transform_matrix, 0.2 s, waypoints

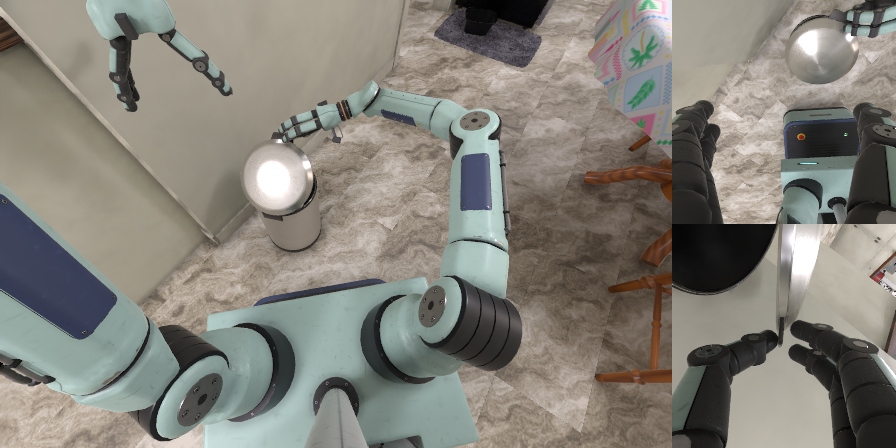R 713 25 512, -5 95 -30, -55 23 80, 12, tips 0 -18 177, 15 16 178, -15 17 178. L 566 216 802, 0 0 -100, 0 -100 0, 152, tips 0 92 177, 15 -91 178, -15 -91 178. Camera 33 -11 1166, 45 -8 -89, -17 -98 0
right matrix: -0.835 -0.549 -0.047 0.713 -0.205 0.229 0.952 0.025 -0.511 0.804 -0.304 0.512; gripper: 0.012; thumb: 0.000 -0.018 0.177; index: 0.015 0.016 0.178; middle: -0.015 0.017 0.178
left matrix: 1.000 0.000 0.001 0.566 0.000 -1.000 0.000 0.216 0.001 0.000 -1.000 0.802; gripper: 0.152; thumb: 0.000 0.092 0.177; index: 0.015 -0.091 0.178; middle: -0.015 -0.091 0.178

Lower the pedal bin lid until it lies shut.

right matrix: -0.882 -0.471 -0.019 0.727 -0.128 0.201 0.971 0.017 -0.454 0.859 -0.237 0.489; thumb: 0.000 -0.018 0.176; index: 0.015 0.017 0.177; middle: -0.015 0.016 0.178
left matrix: 1.000 0.000 0.000 0.566 0.000 -1.000 0.000 0.216 0.000 0.000 -1.000 0.802
